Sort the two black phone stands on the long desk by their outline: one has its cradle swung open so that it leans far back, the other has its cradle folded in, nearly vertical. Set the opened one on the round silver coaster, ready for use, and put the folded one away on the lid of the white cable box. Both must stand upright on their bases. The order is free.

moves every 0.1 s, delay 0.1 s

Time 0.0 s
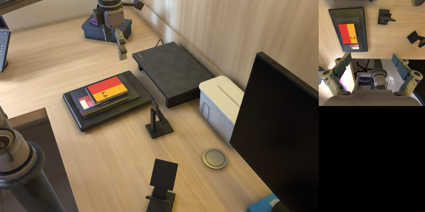C544 R467617435500600499546499411106

hold
R503505499501500498500
R509514497503501495500
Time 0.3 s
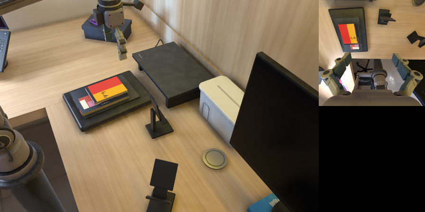C544 R468617435501600500546499411106

R515523494505501491500
R519529492506501488500
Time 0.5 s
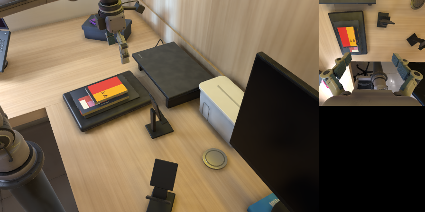C544 R470621434505600503546500411106

R522533492507501486500
R523535492507502486500
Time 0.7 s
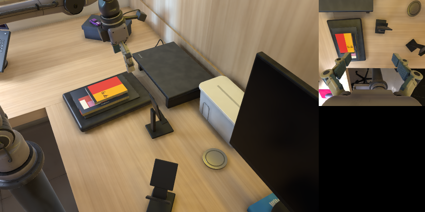C544 R475628432515599507545500411106

R524536492507502485500
R524536491507502485500
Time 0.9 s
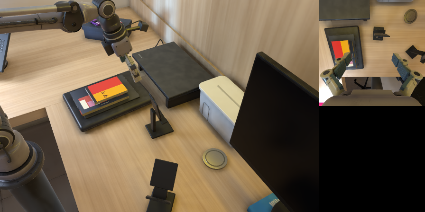C544 R480636430526596512544500410106

R523535491507501485500
R522534491507501486500
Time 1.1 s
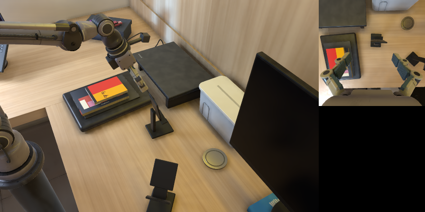C544 R485644428537591517543500410106

R519528493506501488500
R515522495504501491500
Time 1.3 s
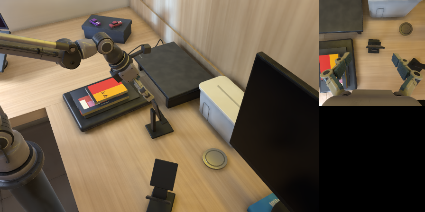C544 R490652427546586522542500409106

R509514496502501494500
hold
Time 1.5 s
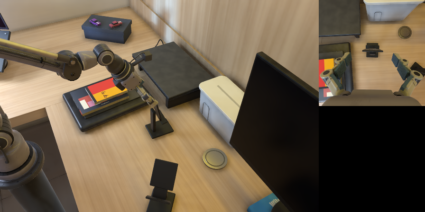C544 R493656426551583524542500409106

hold
hold
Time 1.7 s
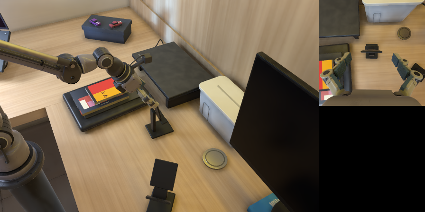C544 R493656425552582524541500409106

R501502501
R504511502
R507521503
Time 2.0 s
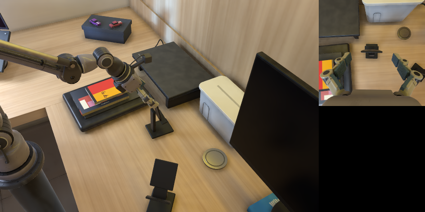C544 R493657425552582524541500409106

R510529504
R512532505
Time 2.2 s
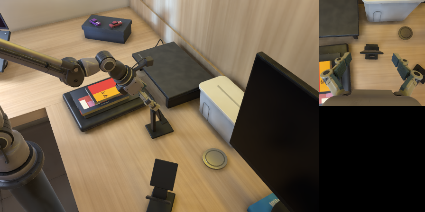C544 R494661426552582524541500409106

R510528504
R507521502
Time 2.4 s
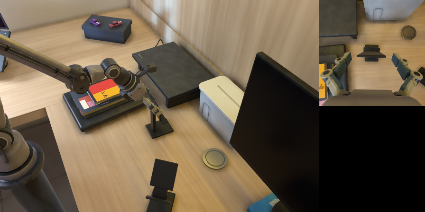C544 R497668427552582524541500409106

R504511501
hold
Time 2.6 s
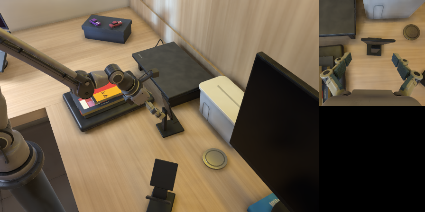C544 R499673428552582524541500409106

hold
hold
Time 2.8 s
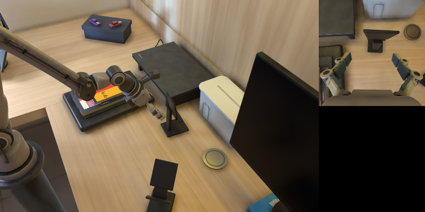C544 R499674428552582524541500409106

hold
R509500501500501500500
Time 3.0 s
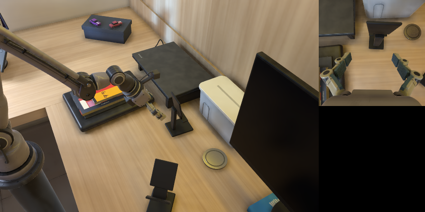C544 R499674428552582524541500409106

R520500502500502500500
R528500502500502500500
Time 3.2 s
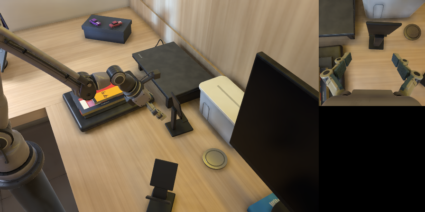C544 R501674428552582523541500409106

R530500503
R525500503500501500500
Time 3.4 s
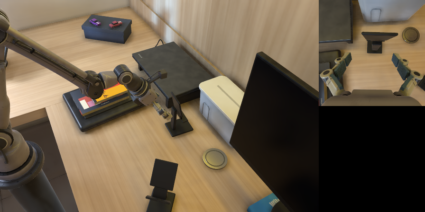C544 R507674429553582522539500408106

R518500502
R510500501
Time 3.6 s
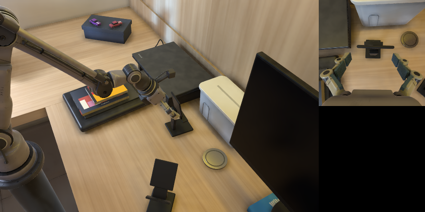C544 R513674429553582522539500408106

hold
R500500500
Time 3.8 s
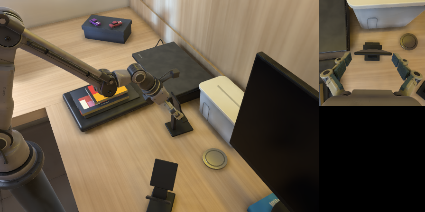C544 R515674430553582522539500408106

hold
R501500500
R507500501
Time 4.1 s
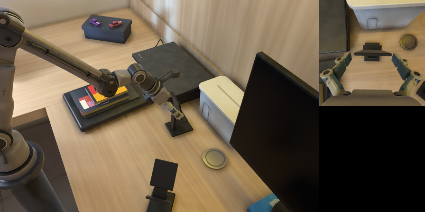C544 R515674430553582522539500408106

R512500502
R509500502
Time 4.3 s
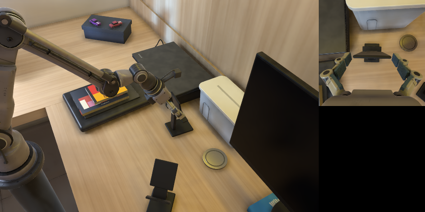C544 R517674430553582522539500408106

hold
hold
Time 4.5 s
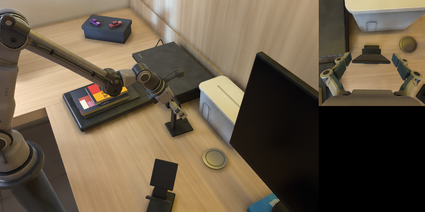C544 R519674430553582522539500408106

hold
R500500500500500500460
R500500500500500500460
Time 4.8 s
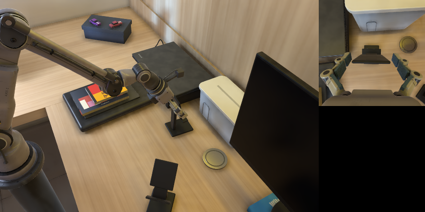C544 R519674430553582522539500408106

R500500500500500500460
R500500500500500500460
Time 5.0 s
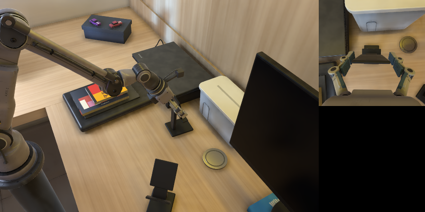C544 R519674430553582522539500408081

R500500500500500500490
R500501500500500500490
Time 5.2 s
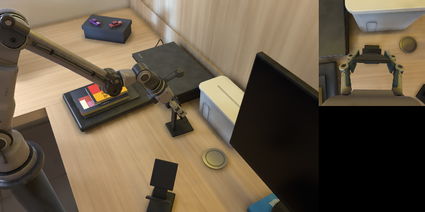C544 R519674430553582522539500408069

R501493499500500500490
R501481499
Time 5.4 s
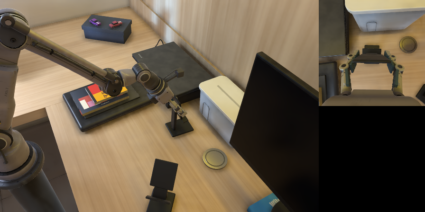C544 R519674430553582522539500408069

R503468499
R507456497500499499500
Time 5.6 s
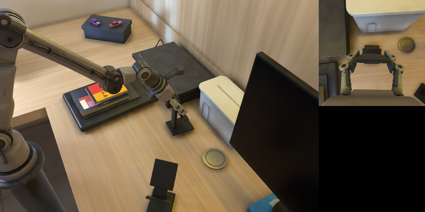C544 R519670430552582522539500408069

R512451494500498499500
R517451491
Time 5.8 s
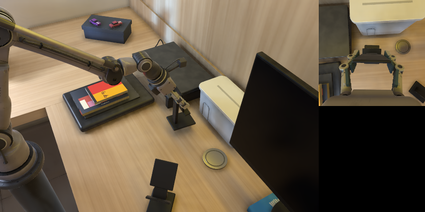C544 R520661429552582522539500408069

R523452491501498499500
R527455491
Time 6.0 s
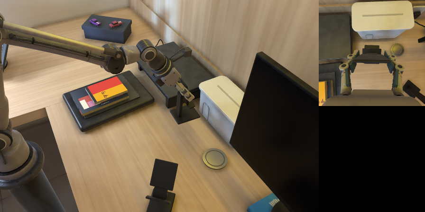C544 R524650428552582523540500408069

R533461495500498499500
R540469501500498499500
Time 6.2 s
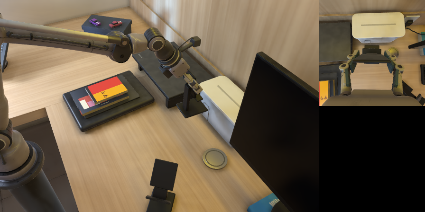C544 R530640426552582524542500409069

R546480507
R549491513500499499500
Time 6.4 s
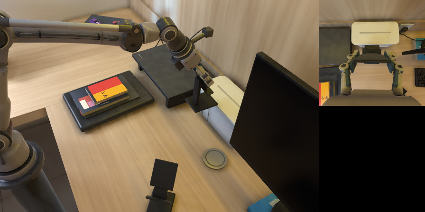C544 R539632426551582525543500410069

R548499516500498499500
R545504516501498499500
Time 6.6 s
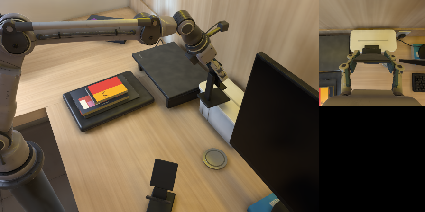C544 R550630428551582525544500410069

R537510513
R523515508500499499500
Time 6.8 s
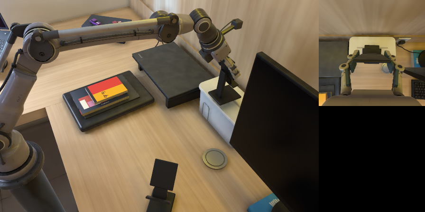C544 R560631432551582526545500411069

R511513505
R504506502
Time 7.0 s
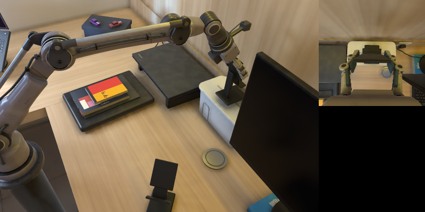C544 R565634434551582526546500411069

hold
hold
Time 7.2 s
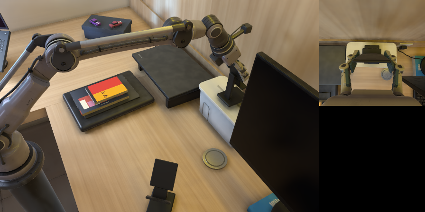C544 R567636434551582526546500411069

R499501500
R499503500
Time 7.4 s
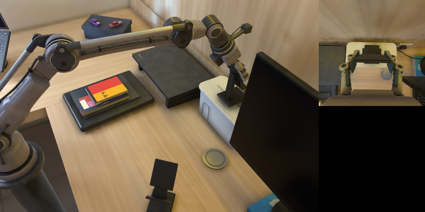C544 R567636434551582526546500411069

R500504500
R500505500
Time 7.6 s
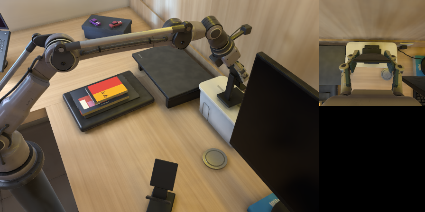C544 R566637434551582526546500411069

R500505500
R500504500
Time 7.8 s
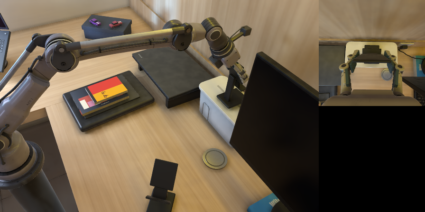C544 R566638434551582526546500411069

R500503500
R500503500
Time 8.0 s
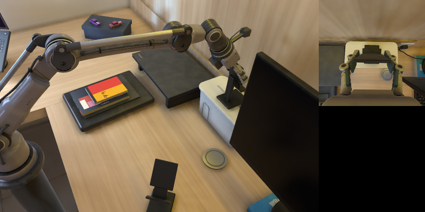C544 R567639434551582526546500411069

R500499500
hold
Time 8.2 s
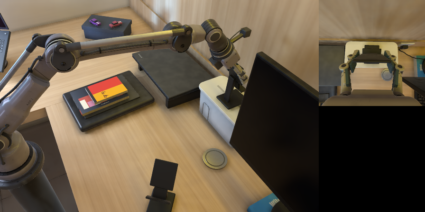C544 R567639434551582527546500411069

R500500500
hold
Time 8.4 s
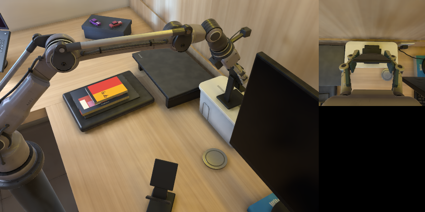C544 R567639434551582526546500411069

hold
hold
R500500500500500500537
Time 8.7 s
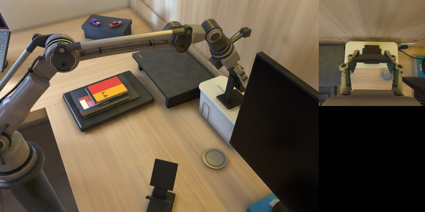C544 R567639434551582526546500411069

hold
hold
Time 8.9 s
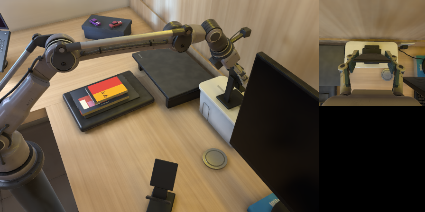C544 R567639434551582526546500411079

hold
hold
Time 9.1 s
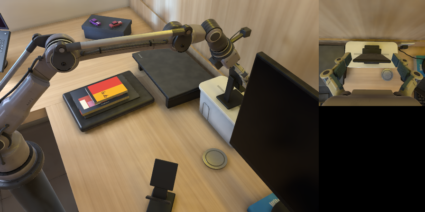C544 R567639434551582526546500411106

hold
R498496499
R492485496
